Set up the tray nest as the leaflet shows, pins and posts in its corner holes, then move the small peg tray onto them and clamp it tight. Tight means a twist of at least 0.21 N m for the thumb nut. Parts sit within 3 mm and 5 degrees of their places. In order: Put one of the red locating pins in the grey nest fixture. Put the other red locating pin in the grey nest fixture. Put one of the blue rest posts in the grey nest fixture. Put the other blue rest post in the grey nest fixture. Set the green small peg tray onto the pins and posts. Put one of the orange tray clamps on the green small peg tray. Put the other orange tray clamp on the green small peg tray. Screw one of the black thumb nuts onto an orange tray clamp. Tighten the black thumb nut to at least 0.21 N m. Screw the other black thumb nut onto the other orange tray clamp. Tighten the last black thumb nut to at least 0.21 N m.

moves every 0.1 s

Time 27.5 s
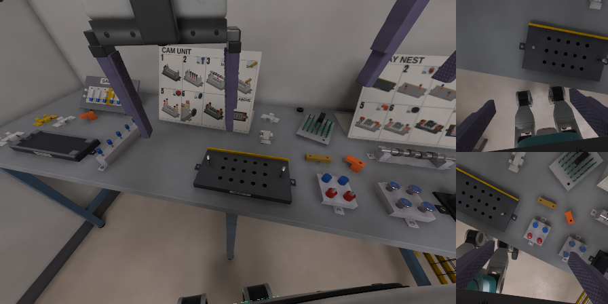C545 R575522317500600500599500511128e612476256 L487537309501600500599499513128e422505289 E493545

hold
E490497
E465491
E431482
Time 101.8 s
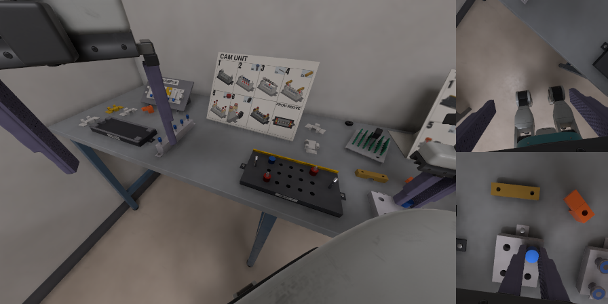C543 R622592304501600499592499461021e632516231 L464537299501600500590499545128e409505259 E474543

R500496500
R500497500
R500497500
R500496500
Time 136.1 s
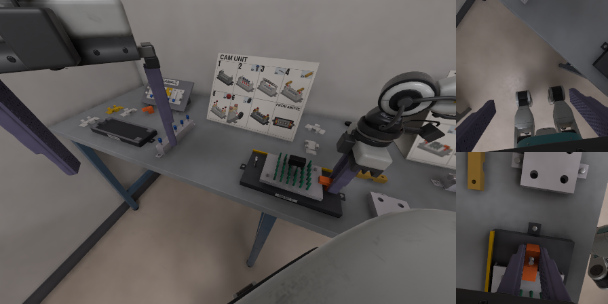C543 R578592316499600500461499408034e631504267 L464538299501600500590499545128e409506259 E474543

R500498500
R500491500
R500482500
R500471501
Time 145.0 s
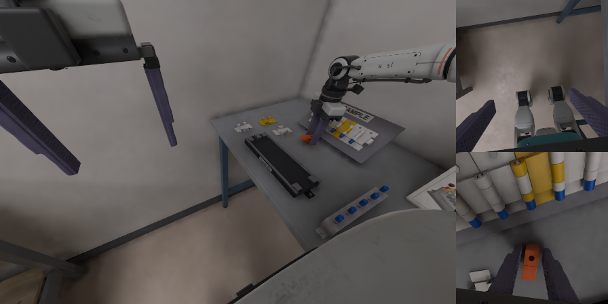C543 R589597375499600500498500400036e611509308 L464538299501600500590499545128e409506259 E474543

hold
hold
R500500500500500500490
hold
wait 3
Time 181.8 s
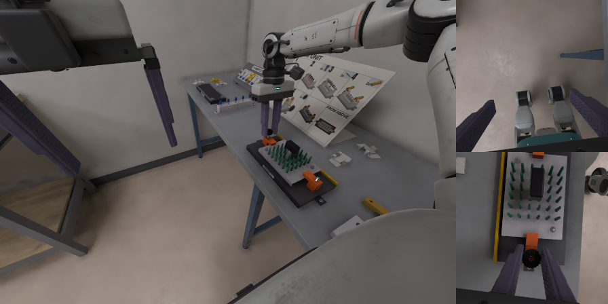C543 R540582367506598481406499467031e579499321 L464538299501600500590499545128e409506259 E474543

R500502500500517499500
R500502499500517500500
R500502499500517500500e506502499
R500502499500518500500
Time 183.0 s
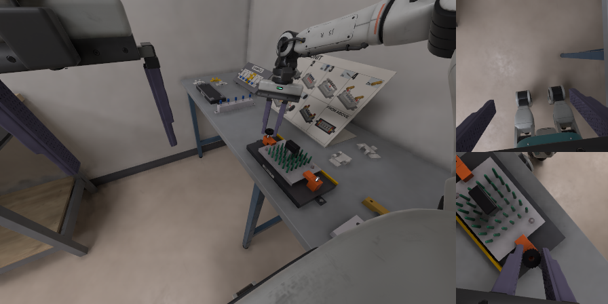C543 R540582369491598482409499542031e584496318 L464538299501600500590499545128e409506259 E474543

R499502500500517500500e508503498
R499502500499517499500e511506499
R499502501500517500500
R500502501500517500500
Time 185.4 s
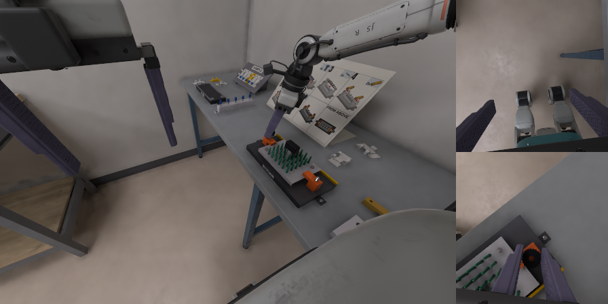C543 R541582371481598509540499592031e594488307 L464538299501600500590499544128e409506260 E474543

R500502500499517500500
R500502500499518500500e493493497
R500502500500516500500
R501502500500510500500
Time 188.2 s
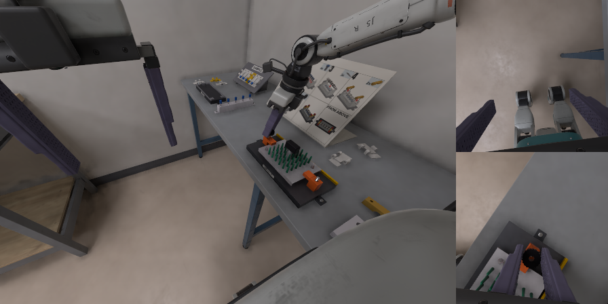C543 R542582372484598513564500577031e591483305 L464538299501600500590499545128e409506259 E474543

R500502500
R500502500
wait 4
R499502500
hold
hold
hold
R500502499
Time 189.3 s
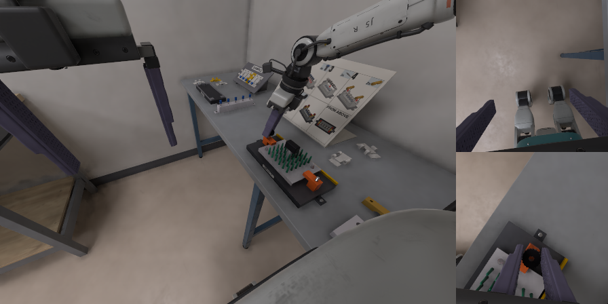C543 R542582372484598513564500577031e590484305 L464538299501600500590499545128e409506259 E474543

R501502499
hold
hold
hold
hold
hold
R501502500
hold
R500502500
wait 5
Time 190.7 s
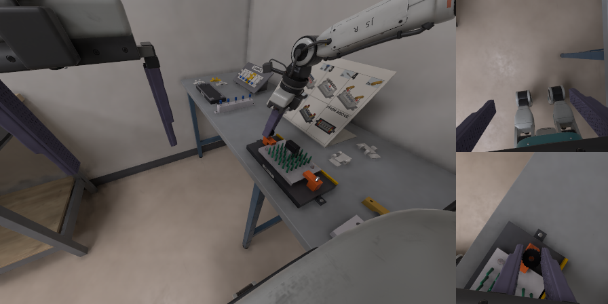C543 R542582372484598513564500577031e590484305 L464538299501600500590499545128e409506259 E474543

R501498500
R501494500
R500492500
R500492500500497499500
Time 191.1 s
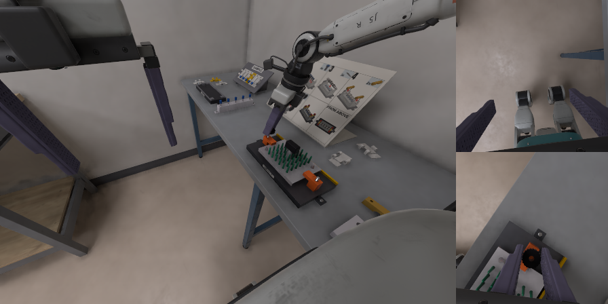C543 R542580372484598513563500577031e591483304 L464538299501600500590499545128e409506259 E474543

R500494500503479497500
R499498500507460495500
R500500500508451494500
R500500500508450493500e515516505
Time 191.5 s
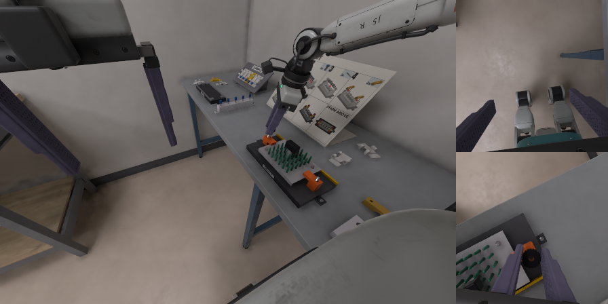C543 R541578372484598513509488599031e595486305 L464538299501600500590499545128e409506259 E474543

R500500500508450493500
R500501500508450493500
R500500500508450494500
R500500500508450494500
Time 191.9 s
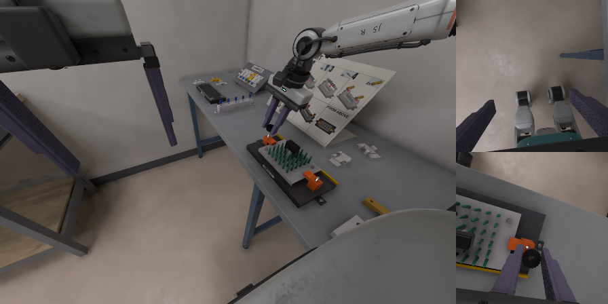C543 R540579371484598513438480576031e600493307 L464538299501600500590499545128e409506259 E474543

R500500500509450494500
R499501500509450493500
R500500500508449493500
R500500501508449493500e507513504
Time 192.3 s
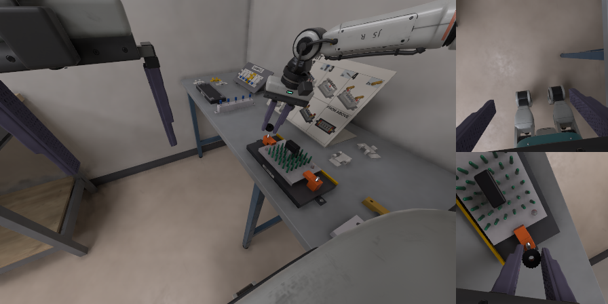C543 R539579370484598513402483508031e603497308 L464538299501600500590499545128e409506259 E474543

R500500500508450494500
R500500500508450494500
R500500500508450494500
R500500500508449493500
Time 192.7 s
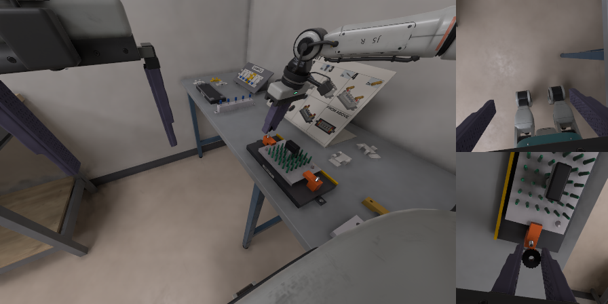C543 R540579369483598513423495437031e605501309 L464538299501600500590499545128e409506259 E474543

R500500500508449493500
R500500500508450494500e504509502
R500500500508450494500
R500500500508449493500
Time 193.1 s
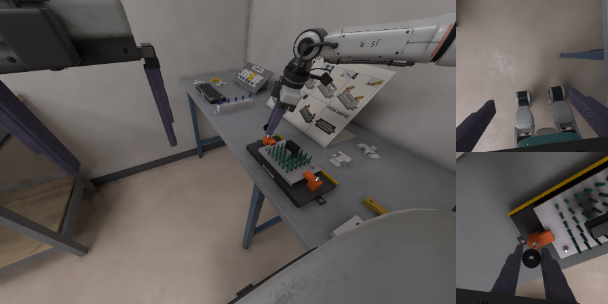C543 R541579368483598512488510401031e606505310 L464538299501600500590499545128e409506259 E474543

R499500500509449493500
R500500500508450493500
R501500500508450493500e503508502
R500500500508449494500
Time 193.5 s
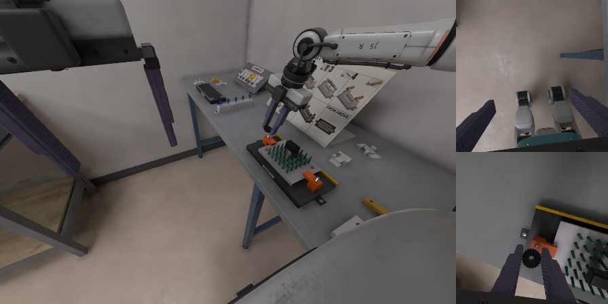C543 R542580369484598512560520423031e607507311 L464538299501600500590499544128e409506259 E474543

R500501499508449494500
R500500500508450493500
R500500500508450493500
R500500500508450493500e501506501
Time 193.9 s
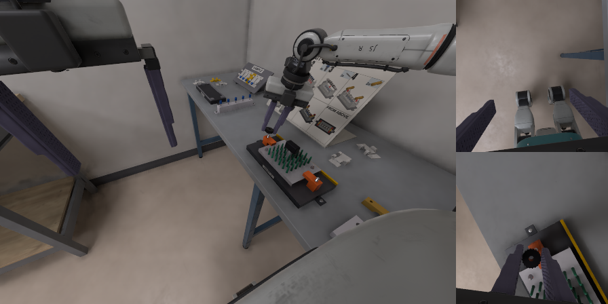C543 R543580370484598512598517489031e607509311 L464538299501600500590499545128e409506259 E474543

R500500500509449493500
R500500500508452493500
R500500500506467494500
R500501500505484495500
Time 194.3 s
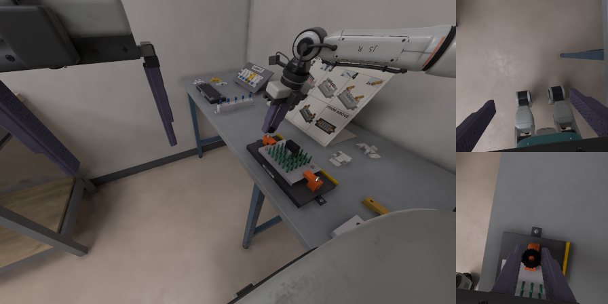C543 R542579371486598514589506546031e608510311 L464538299501600500590499545128e409506259 E474543

R500502500504491496500
R501502501504493496500
R500504501502495497500
R500506500
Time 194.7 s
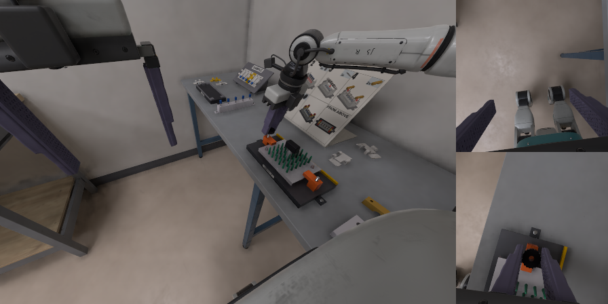C543 R542580372490598517584500554031e607509312 L464538299501600500590499545128e409506259 E474543

R500505499500500500500
hold
hold
hold
R500501501
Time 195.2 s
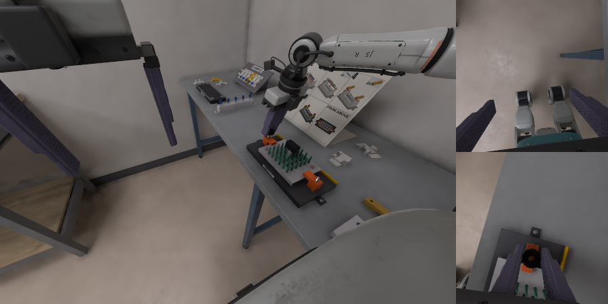C543 R542581371490598517584500554031e607510312 L464538299501600500590499545128e409506259 E474543

R500502501
hold
R500501500
R500501500
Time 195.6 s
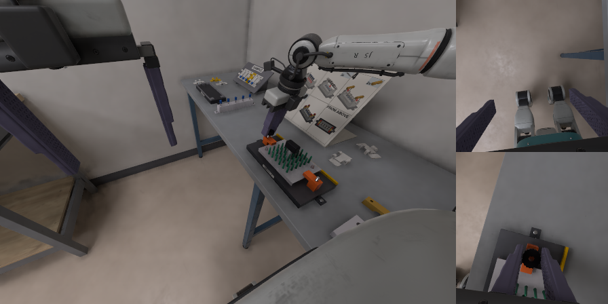C543 R542582372490598517584500554031e607510312 L464538299501600500590499545128e409506259 E474543

R500502501
R500502500
R500503500
hold
hold
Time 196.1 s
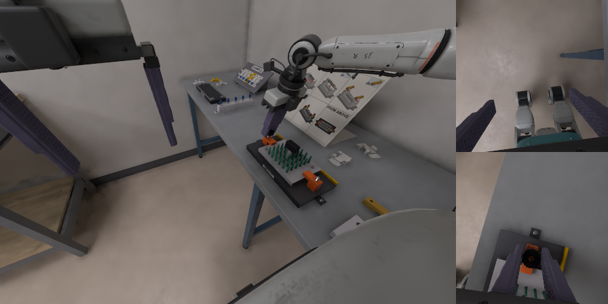C543 R542582372489598517584499554031e607510312 L464538299501600500590499545128e409506259 E474543

R501503500500507500500
R501503500500514500500
R501503500499517500500e497499502
R501503499499518500500
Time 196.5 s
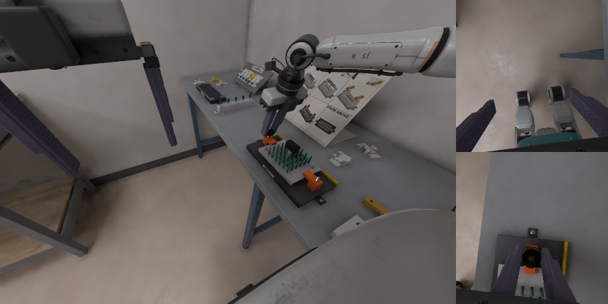C543 R543582372493598519593500536031e606509312 L464538299501600500590499545128e409506259 E474543

R502503499499518500500
R502503500499518500500
R502503500499518500500
R501503500500518500500
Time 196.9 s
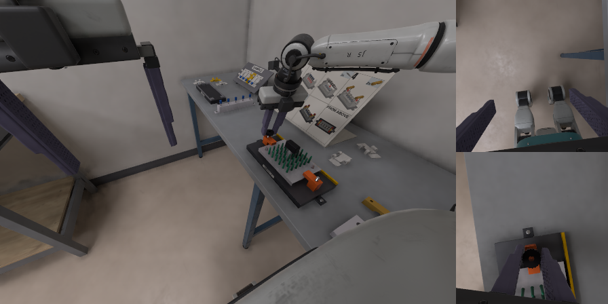C543 R543582371498598520599500510031e604507313 L464538299501600500590499545128e409506259 E474543

R501503500500517500500
R501503499500517500500
R502503499499518500500e494498504
R501503499499518500500
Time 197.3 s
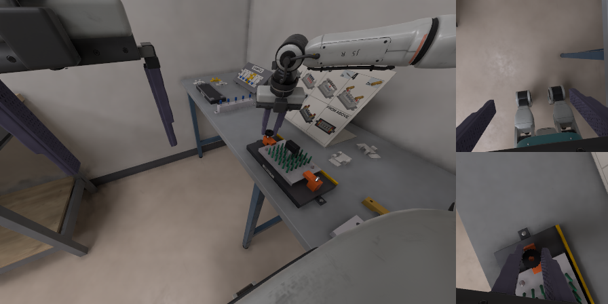C543 R544582371503598520599500485031e602505314 L464538299501600500590499544128e409506259 E474543

R501503499499518500500
R501503499500518500500
R502503499500518500500
R502503499499517500500
